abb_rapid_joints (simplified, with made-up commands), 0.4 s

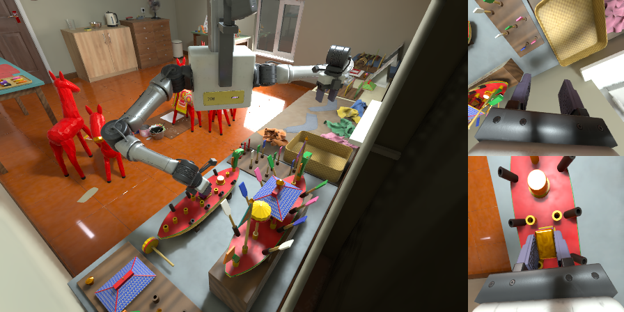R joints 64 43 -80 96 -80 79 -82, 472 -162 864, -32 39 -87, 77 64 0, 29. L joints 113 83 -83 127 111 -111 48, 330 400 1170, 0 0 -100, 0 100 0, 50. Torso joints 322. Base. Camera 1125 -225 1552, -76 21 -62, 24 97 4
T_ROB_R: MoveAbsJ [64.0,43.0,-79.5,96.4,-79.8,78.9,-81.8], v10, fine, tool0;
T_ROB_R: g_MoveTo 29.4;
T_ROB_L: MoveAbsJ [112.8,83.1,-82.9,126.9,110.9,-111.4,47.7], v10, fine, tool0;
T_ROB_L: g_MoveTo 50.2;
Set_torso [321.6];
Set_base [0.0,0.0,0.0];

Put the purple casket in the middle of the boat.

T_ROB_R: MoveAbsJ [63.8,42.9,-79.6,96.1,-80.0,78.6,-82.0], v10, fine, tool0;
T_ROB_R: g_MoveTo 0.5;
